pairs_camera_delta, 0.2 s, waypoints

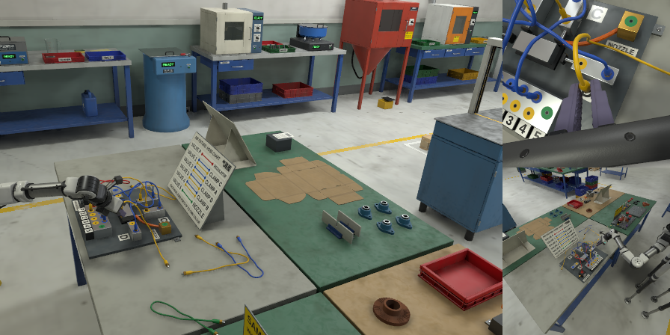R -488 169 1611, 22 47 85, 89 26 -37, 13. Base. Camera 1003, 5 -90 -43

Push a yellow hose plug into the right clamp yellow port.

position x=+1 y=+18 z=+43 rotation rx=-1.3 ry=-1.1 rz=-1.8 grip=-12 | base forward=+0 left=+0 turn_left=+0.0
